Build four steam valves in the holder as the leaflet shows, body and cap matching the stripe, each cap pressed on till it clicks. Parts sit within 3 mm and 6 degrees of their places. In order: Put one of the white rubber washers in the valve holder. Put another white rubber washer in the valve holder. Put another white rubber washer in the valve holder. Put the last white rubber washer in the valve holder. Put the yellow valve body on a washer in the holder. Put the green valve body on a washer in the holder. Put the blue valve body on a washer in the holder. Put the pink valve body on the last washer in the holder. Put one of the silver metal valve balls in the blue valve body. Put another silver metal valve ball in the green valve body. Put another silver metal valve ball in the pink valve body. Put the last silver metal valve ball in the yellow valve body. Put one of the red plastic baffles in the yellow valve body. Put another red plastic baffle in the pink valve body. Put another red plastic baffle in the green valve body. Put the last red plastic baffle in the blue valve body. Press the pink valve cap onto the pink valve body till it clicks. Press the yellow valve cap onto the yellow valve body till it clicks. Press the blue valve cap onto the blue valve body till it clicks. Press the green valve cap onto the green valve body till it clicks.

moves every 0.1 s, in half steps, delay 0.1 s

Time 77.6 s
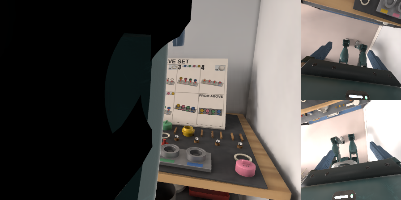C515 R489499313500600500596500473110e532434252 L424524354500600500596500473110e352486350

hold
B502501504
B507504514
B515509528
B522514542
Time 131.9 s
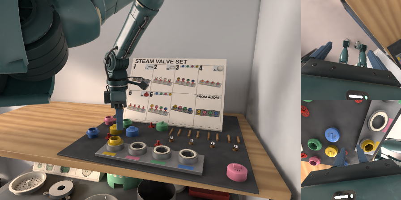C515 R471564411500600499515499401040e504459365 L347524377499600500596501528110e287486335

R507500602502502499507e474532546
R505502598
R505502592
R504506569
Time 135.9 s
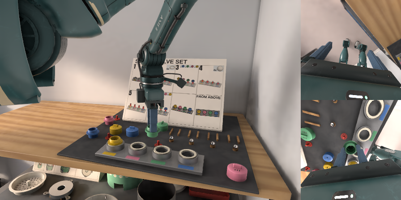C515 R501560386499600500514500401033e518452332 L347524377500600500596500527110e287486335

R522510460
R511508483
R505502496
R502500499
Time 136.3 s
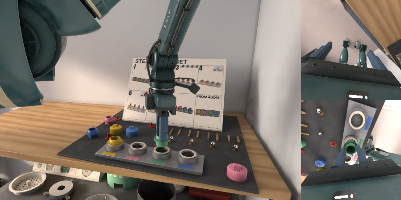C515 R505562378500600500514500401033e518451330 L347524377499600500596500528110e287486335

hold
hold
R500510500
R499522498
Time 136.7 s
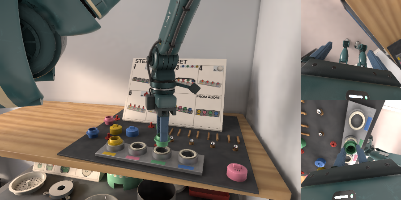C515 R505562378500600500514500401033e518451330 L347524377499600500596500527110e287486335

R499526498
R500524500
R500520500
R500516500
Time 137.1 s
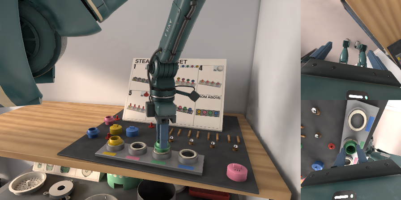C515 R505568378500600500514500401033e519454333 L347524377499600500596500527110e287486335

R499510498
R500506500502500499514
R500502500500500500509
hold
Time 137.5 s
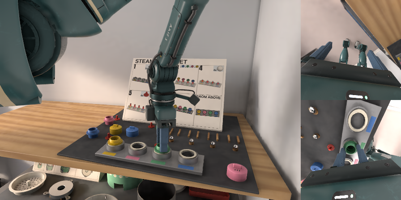C515 R505569378500600500514500401042e519455334 L347524377499600500596500527110e287486335

R500500500500500500500
R500498500
R496486501
R486474509
R458474526
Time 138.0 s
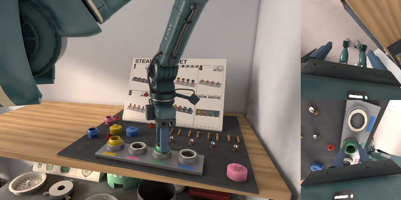C515 R504566379500600500514500401042e519453333 L347524377499600500596500527110e287486335

R432484541
R418492551
R415498554e495532563
R415500554e487534571
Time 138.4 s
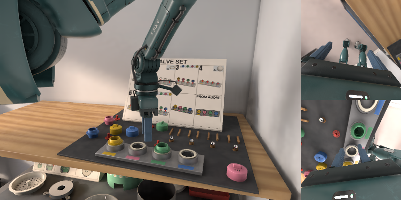C515 R487564389500600500513500401042e518458344 L347524377499600500596501527110e287486335

R413500555500500500505e478528574
R414500556e460516578
R413500555e443502578
R413500555e432494576
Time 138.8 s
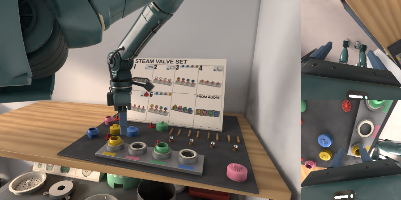C515 R471564400501600499513499401047e510462361 L347524377499600500596501527110e287486335

R413500555
R413502555
R419502553
R438506539501498502500e452516538
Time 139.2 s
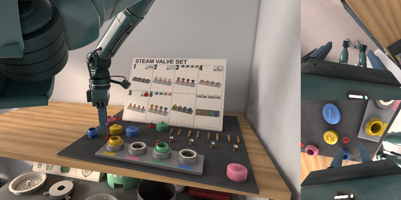C515 R450564413501600499513499401047e493461375 L347524377499600500596501527110e287486335

R460508525e479524525
R483506512e496516512
R495502504e501504502
hold
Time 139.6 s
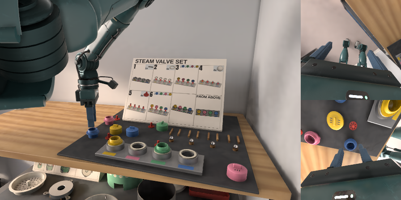C515 R445565416500600500513500401047e491465379 L347524377499600500596501527110e287486335

hold
hold
hold
hold
R500512500500500500503
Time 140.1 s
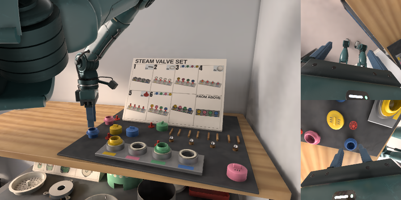C515 R445565416500600500514500401047e491465378 L347524377499600500596500528110e287486335

R500524500
R500530500500500500495
R499526503
R498518501
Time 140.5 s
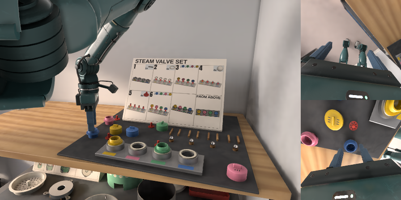C515 R445570416500600500514500401044e489467381 L347524377499600500596500527110e287486335

R498510501
R500504500
hold
R500500500500500500483
